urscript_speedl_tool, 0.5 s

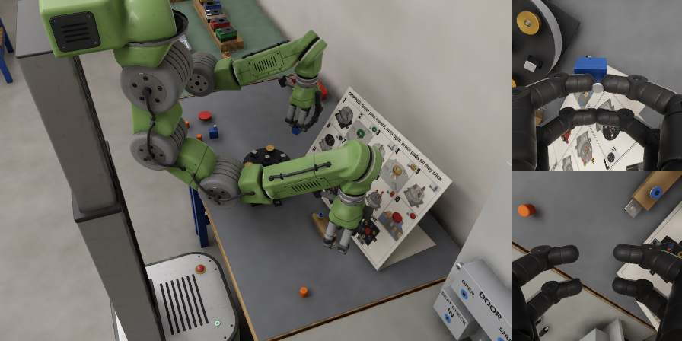R 202 889 676, 0 100 0, 50 0 87, 29, tips 18 -23 130, 18 23 131, -18 23 131, -18 -23 130. L 136 853 1061, 2 100 0, 63 -1 78, 4, tips 18 11 130, 18 -10 130, -18 -6 129, -18 6 129. Base. Camera 1012, 0 70 72, 100 1 0

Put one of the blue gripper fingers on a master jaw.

speedl(in_tool([0.000, 0.000, 0.000, 0.00, 0.00, 0.00]), a=5) # right
rq_move(196) # right
set_thumb([0.000, 0.000, 0.000]) # right
set_index([0.000, 0.000, 0.000]) # right
set_middle([0.000, 0.000, 0.000]) # right
set_ring([0.000, 0.000, 0.000]) # right
speedl(in_tool([0.007, -0.212, -0.010, 0.00, 0.01, -0.66]), a=5) # left
rq_move(255) # left
set_thumb([0.000, 0.000, 0.000]) # left
set_index([0.000, 0.000, 0.000]) # left
set_middle([0.000, 0.000, 0.000]) # left
set_ring([0.000, 0.000, 0.000]) # left
set_base([0.000, 0.000, 0.000])
